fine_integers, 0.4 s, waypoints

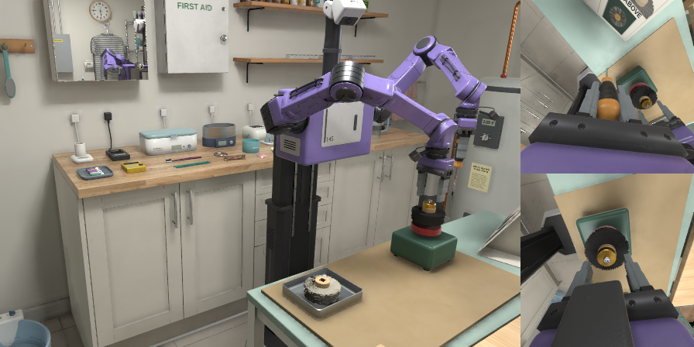R 454 71 231, 0 0 -100, 100 -2 0, 60. L 422 266 333, 0 0 -100, 65 -76 0, 30. Base. Camera 1137 -1088 657, -77 56 -29, 58 81 2
45409,7075,23098,22405,21997,20,5955,42196,26587,33255,29466,10868,-52,2997,0,0,0

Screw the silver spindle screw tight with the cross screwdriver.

45646,6086,25832,22734,22319,692,5955,42342,26412,35117,27346,15480,-9,2116,4,-2,4
